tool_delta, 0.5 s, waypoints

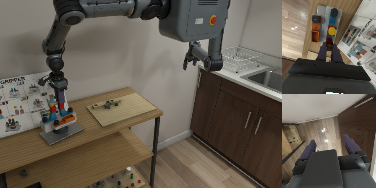R 423 611 1676, 3 95 31, 82 -21 54, 94. L -403 584 1002, -1 100 0, -72 0 70, 19. Base. Camera 775, 2 47 88, 100 -4 0

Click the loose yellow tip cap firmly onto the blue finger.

R500500500 L500500491500500500481 B500500500
